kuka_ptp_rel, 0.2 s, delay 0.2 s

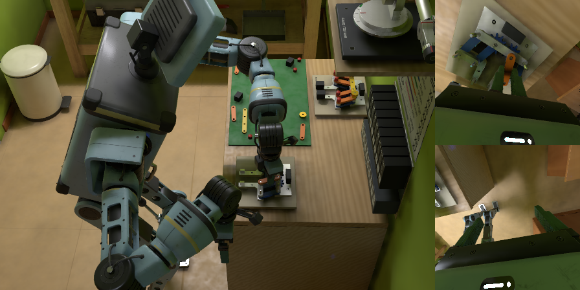R joints 105 87 -66 133 -80 101 -133, 329 -383 221, 0 0 -100, 0 -100 0, 110. L joints 108 3 -97 86 -96 82 -76, 448 -63 69, 0 0 -100, 34 -94 0, 15. Torso joints 427. Base. Camera 417 -1182 1563, -7 64 -76, 100 5 -5

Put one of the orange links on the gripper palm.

L: PTP_REL {A1 -0.13, A2 -0.16, A3 -0.12, A4 -0.15, A5 -0.10, A6 -0.12, A7 0.04}
L: GRIP(0.0)
